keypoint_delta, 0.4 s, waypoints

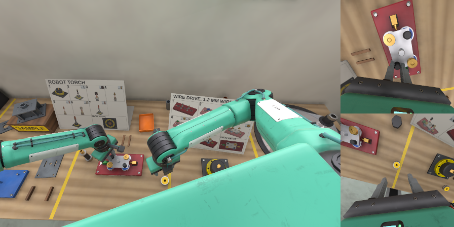R -23 633 196, 0 100 0, 90 0 43, 59. L -291 748 294, -1 100 0, -44 0 -90, 17. Base. Head -18 53. Camera 814, 0 80 60, 100 0 0

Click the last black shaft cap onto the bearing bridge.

R500501501501499500501499500 L500507500509499515493499484 B500500500 E500500
